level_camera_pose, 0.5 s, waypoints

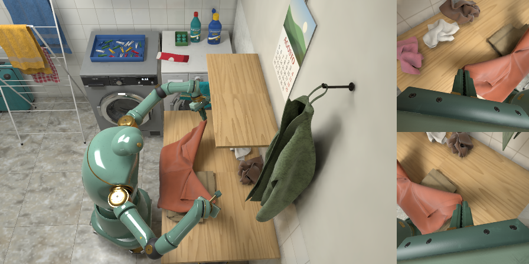R 114 1385 599, 30 85 44, 83 0 -56, 2. L 82 1385 1162, 35 85 -39, -74 0 -67, 3. Base. Camera 2450, 3 80 60, 100 -3 0
R528846400530585544583500444002 L520846540535585461426500433003 B500500500

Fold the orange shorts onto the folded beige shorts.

R535862403527586543585500447001 L527864545531587461422500438001
